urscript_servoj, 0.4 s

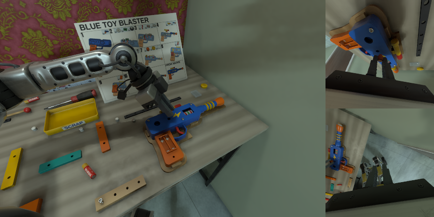R joints -6 132 34 112 -43 93 -126, 322 -269 287, 0 0 -100, -26 -97 0, 15. L joints 75 46 -75 110 -83 66 -28, 419 58 72, 2 -58 -82, 100 4 0, 14. Torso joints 307. Base. Head 12 45. Camera 120 17 383, 69 15 -71, 21 -98 0
servoj([-0.1109, 2.2981, 0.5962, 1.9474, -0.7445, 1.6312, -2.2050]) # right
rq_move(219) # right
servoj([1.3111, 0.8009, -1.3128, 1.9242, -1.4428, 1.1441, -0.4869]) # left
rq_move(222) # left
set_torso([0.307])
set_base([0.000, 0.000, 0.0000])
set_head([0.2111, 0.7854])

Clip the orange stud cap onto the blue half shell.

servoj([1.3020, 0.8066, -1.3153, 1.9384, -1.4311, 1.1555, -0.5288]) # left
rq_move(235) # left
set_base([0.000, 0.000, 0.0001])
